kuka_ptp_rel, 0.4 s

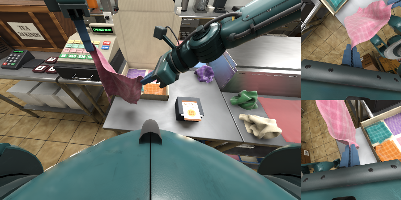R joints 147 21 -142 127 20 6 -76, 381 20 254, 21 69 -69, 96 -29 1, 2. L joints 135 38 -108 98 -54 100 -2, 403 178 365, -4 5 -100, -85 -53 1, 2. Torso joints 435. Base. Head 0 52. Camera 105 0 495, 62 0 -79, 0 -100 0

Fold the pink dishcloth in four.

R: PTP_REL {A1 9.37, A2 -8.43, A3 -3.83, A4 -4.35, A5 -2.33, A6 14.35, A7 6.62}
R: GRIP(0.0)
L: PTP_REL {A1 -2.06, A2 6.69, A3 3.22, A4 5.68, A5 -2.11, A6 -2.36, A7 -12.85}
L: GRIP(0.0)
